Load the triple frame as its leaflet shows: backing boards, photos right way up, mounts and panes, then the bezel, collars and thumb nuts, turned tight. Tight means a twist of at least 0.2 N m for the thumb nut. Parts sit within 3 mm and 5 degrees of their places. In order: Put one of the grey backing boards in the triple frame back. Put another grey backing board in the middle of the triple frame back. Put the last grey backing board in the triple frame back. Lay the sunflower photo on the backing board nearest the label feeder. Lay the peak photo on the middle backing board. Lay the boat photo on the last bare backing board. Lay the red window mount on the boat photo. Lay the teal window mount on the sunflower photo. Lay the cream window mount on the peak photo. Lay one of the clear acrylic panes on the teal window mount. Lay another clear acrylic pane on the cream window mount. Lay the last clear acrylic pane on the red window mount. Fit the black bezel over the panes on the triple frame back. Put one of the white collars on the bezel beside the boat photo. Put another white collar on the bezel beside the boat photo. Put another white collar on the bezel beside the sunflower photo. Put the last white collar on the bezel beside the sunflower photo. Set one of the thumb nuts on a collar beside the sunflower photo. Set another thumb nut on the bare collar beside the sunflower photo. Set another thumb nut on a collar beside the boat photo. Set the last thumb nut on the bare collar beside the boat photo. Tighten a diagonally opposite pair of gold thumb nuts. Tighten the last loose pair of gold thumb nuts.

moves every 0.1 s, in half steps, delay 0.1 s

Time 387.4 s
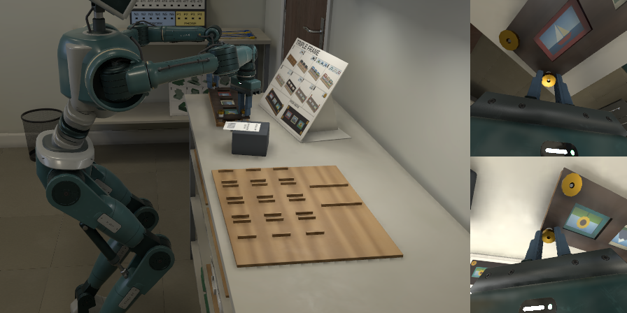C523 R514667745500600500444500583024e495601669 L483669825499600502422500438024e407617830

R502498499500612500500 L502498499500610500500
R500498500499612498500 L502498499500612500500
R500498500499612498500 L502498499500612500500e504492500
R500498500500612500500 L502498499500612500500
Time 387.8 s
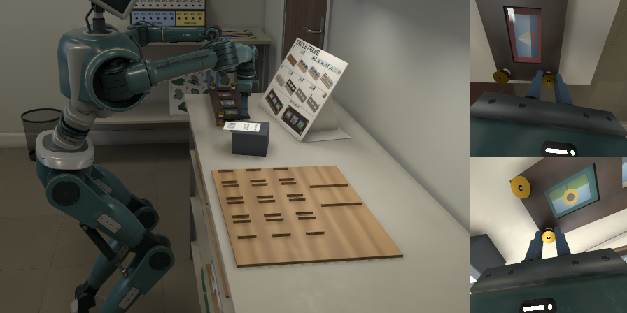C523 R516667743500600500521500598024e494598670 L483669825500600502401500514024e407617830

R499498498500612500500 L502498499500614500500
R499498498500612500500 L502498499500612500500
R500498500500612500500 L502498499500612500500
R502498499500606500515 L499498498500606500515
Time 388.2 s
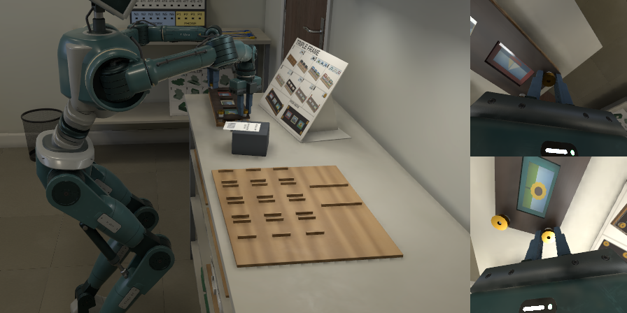C523 R517667740500600500585500553024e493595671 L482669824502600501442500581024e407616830

R502498499500566500508 L499498498500566500508
R502498499500526500500 L500500500500526500500
hold
R498502501
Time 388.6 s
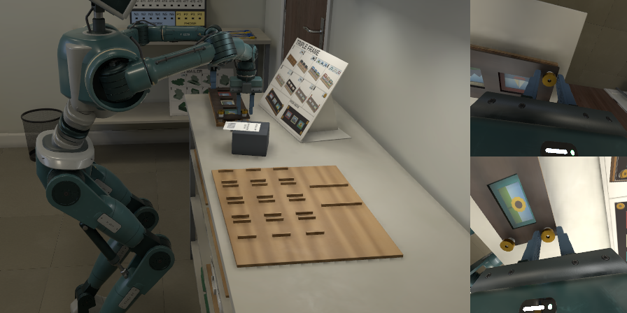C523 R516667738500600500600500505032e492593671 L482669824502600500488500599032e407616830

hold
hold
hold
R500500500500454500500 L500500500500454500500
R499500498500410500500 L499500498500410500500
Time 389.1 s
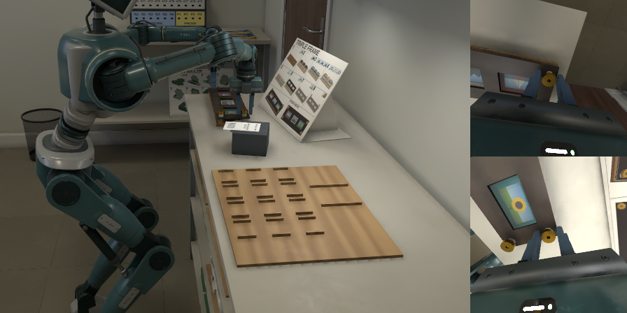C523 R516667739500600500600500508032e492594671 L482669824502600500486500599032e407616830

R501502497500390500500 L500500500500390500500
R500500500500390500500 L500500500500388500500e498492501
R501500502500388500500 L500500500500388500500
R501500502500388500500 L500500500500388500500
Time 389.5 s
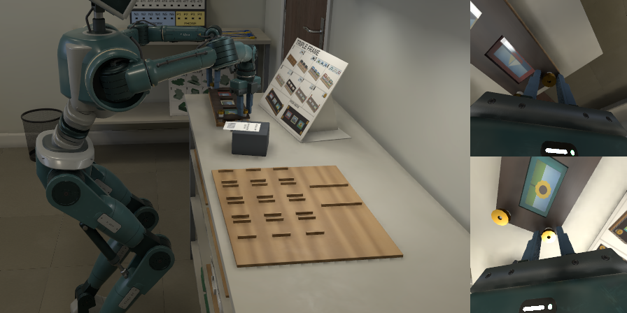C523 R517667741500600500565500576032e493597670 L483669824501600502419500559032e407616830

R502500499500390500500 L500500500498390501500
R500500500500390500500 L501500502500390500500
R500500500500388500500 L501500502500388500500
R500500500500388500500 L500500500500388500500
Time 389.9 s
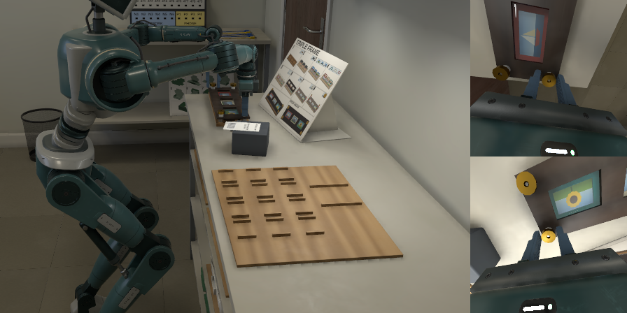C523 R516667744500600500490500599032e494600670 L483669825499600502401500483032e407616830

R501500502500388500500e501506497 L500500500500388500500
R500500500500388500500 L500500500500388500500
R500498500500388500500 L500500500500388500500
R500500500500388500500 L500498500500388500500
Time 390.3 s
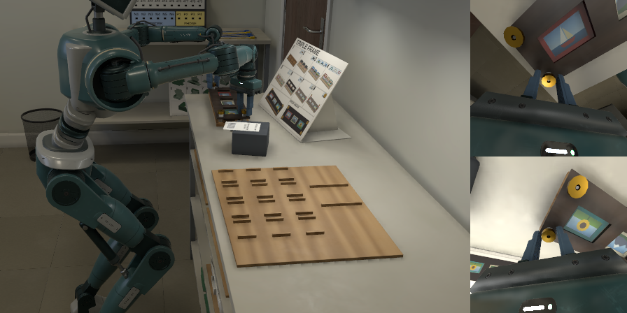C523 R513667745500600500421500562032e495601669 L483669825498600501444500417032e407617830

R500500500500388500500 L500498500500388500500
R498500501500388500500 L498500501500388500500e498496501
R500500500500388500500 L498502501500388500500
R500500500500390500500 L500500500500390500500
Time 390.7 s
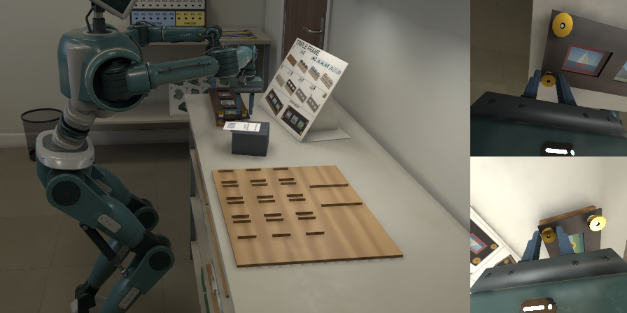C523 R510667744500600500401500485032e495603669 L482669826498600499522500402032e407617830

R500500500500390500500 L500500500500390500500
R498502501500390500500 L500500500500390500500
R500502500500388500500 L500500500500388500500
R500500500500388500500 L500500500500388500500
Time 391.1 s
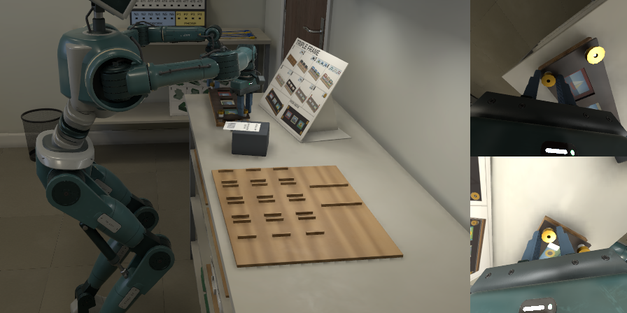C523 R509668741500600500442501419032e496605668 L482669825499600498585500447032e407617830

R502500499500388500500e500500500 L500500500500388500500e502494499
R502500499498388501500 L500500500500388500500
R500500500498388501500 L500500500500388500500
R500500500500388500500 L501500497500388500500
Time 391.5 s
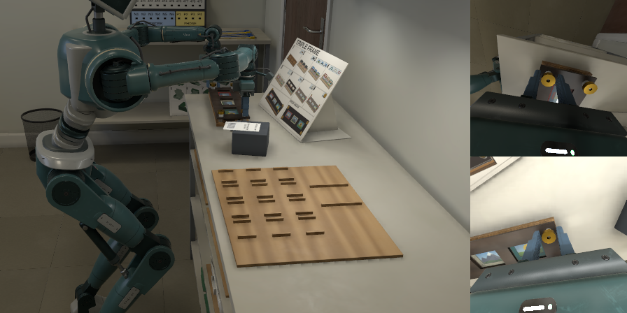C523 R511667738500600500519500402032e496606668 L482669825501600498597499526032e407617830

R500500500500388500500 L501500497500388500500
R500500500500396500500 L499500498500396500500
R500500500500434500500 L498502501498434501500
R500500500500474500500 L501500502500474500500
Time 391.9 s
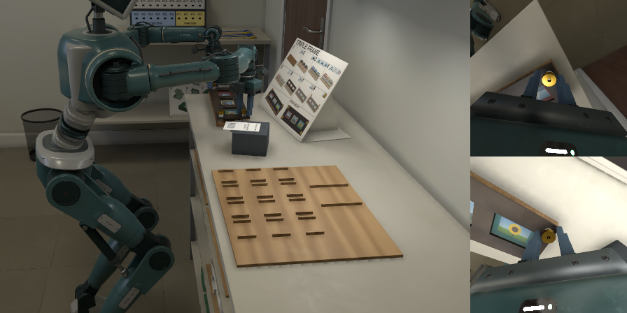C523 R514668738500600500581500442032e496608668 L482669824502600499553499585032e407618830

L500500500500496500500
R500500500500500500487 L500500500500500500487
hold
hold
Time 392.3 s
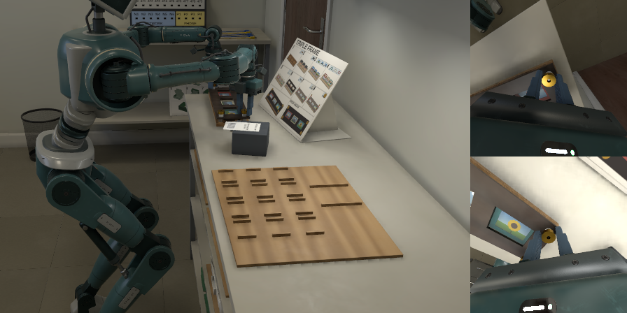C523 R514668738500600500584500446025e496608668 L482669824502600499548500587024e407618830

hold
hold
R500498500500500500493 L500500500500500500493
R500498500500500500504 L500500500500500500504
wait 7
R500496500
hold
hold
R500496500500546500500 L500500500500546500500
R500498500500590500500 L500498500500590500500
